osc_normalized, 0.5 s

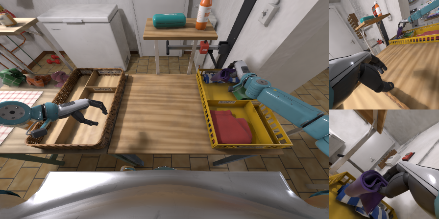R 661 -379 164, 67 0 -74, 74 0 67, 10, tips 16 35 124, 21 59 125, 4 60 125. L 355 283 162, -2 -39 -92, -84 51 -19, 41, tips 15 -19 125, 21 -75 125, 4 -75 125. Base. Head 0 57. Camera 126 0 583, 54 0 -84, 0 -100 0

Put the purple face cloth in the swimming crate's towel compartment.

[0.021, -0.017, -0.288, 0.002, -0.027, -0.002, 1.00, 0.000, 0.000, 0.000, 0.000, 0.000, 0.000, 0.000, 0.000, 0.000, 0.000, 0.000, 0.000, 0.000, 0.000, 0.000, 0.15, 0.000, 0.000, 0.000, 0.000, 0.000, 0.000, 0.000, 0.000, 0.000, 0.000, 0.000, 0.000, 0.000, 0.000]
